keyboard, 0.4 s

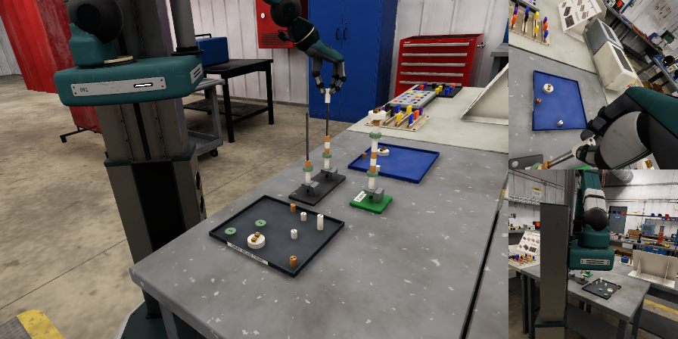R 189 191 913, 0 100 0, 99 0 14, 5, tips 15 35 124, 21 56 125, 4 55 125. Base. Camera 473, -3 42 91, 100 8 0

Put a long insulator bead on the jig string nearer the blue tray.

> f4 x5
